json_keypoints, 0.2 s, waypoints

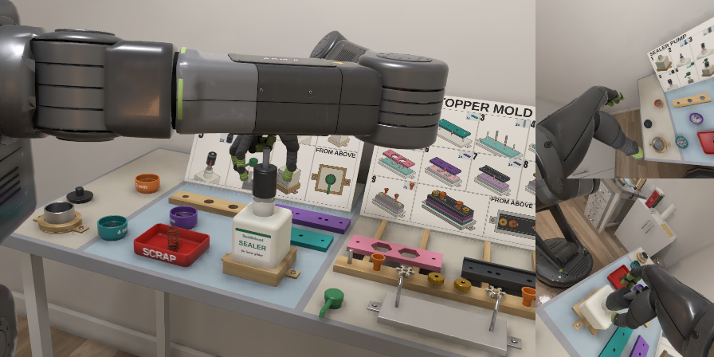R 356 -409 186, 0 1 -100, 0 100 1, 58, tips 15 10 125, 24 83 126, 7 83 126, -10 40 66, -21 39 60. L 498 -81 471, 0 0 -100, -100 0 0, 96, tips 15 12 123, 21 -106 124, 4 -106 125, -13 -107 122, -28 -104 102. Camera -523 -413 516, 93 0 -36, 2 -100 5
{"right": {"points": [356.4, -409.9, 305.5, 356.4, -448.1, 185.3, 356.1, -370.1, 185.8], "thumb": [15.1, 10.3, 124.7], "index": [23.9, 83.2, 125.8], "middle": [6.7, 83.4, 125.5], "ring": [-9.7, 40.0, 66.2], "little": [-21.4, 39.5, 59.5]}, "left": {"points": [498.3, -81.6, 591.3, 439.8, -81.1, 471.6, 555.8, -81.1, 471.1], "thumb": [15.0, 12.0, 123.1], "index": [21.1, -105.6, 124.2], "middle": [4.0, -106.2, 125.3], "ring": [-12.6, -106.9, 121.5], "little": [-28.1, -104.4, 102.2]}}

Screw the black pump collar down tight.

{"right": {"points": [357.9, -409.0, 305.5, 373.0, -444.8, 185.4, 341.0, -373.6, 185.5], "thumb": [15.1, 10.6, 124.6], "index": [23.9, 84.0, 125.8], "middle": [6.6, 84.2, 125.5], "ring": [-9.7, 40.0, 65.7], "little": [-21.3, 39.5, 58.8]}, "left": {"points": [498.5, -81.6, 591.2, 440.1, -81.1, 471.4, 556.1, -81.1, 471.0]}}
